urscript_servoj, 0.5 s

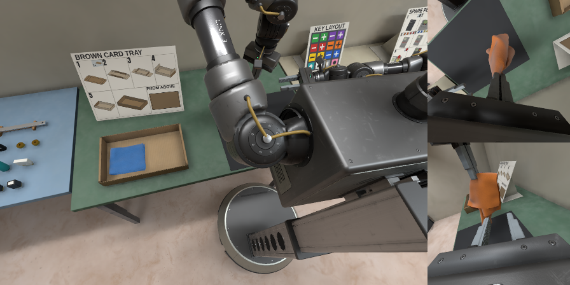R joints 68 46 -103 118 2 4 62, 455 -32 993, 16 96 -24, 99 -17 -1, 36. L joints 117 17 -107 122 -70 15 -29, 431 115 1068, 3 0 -100, 69 72 3, 2. Torso joints 775. Base. Camera -106 390 1606, 47 -12 -88, -17 -98 4
servoj([1.1818, 0.7993, -1.7955, 2.0511, 0.0342, 0.0634, 1.0746]) # right
rq_move(171) # right
servoj([2.0401, 0.2983, -1.8625, 2.1375, -1.2185, 0.2691, -0.5059]) # left
rq_move(251) # left
set_torso([0.775])
set_base([0.000, 0.000, 0.0000])

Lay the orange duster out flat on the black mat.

servoj([1.1553, 0.7784, -1.7915, 1.9974, 0.0566, 0.1577, 1.0552]) # right
servoj([2.0611, 0.3051, -1.8699, 2.0994, -1.2214, 0.2986, -0.9212]) # left
rq_move(255) # left
set_base([0.000, 0.000, 0.0001])
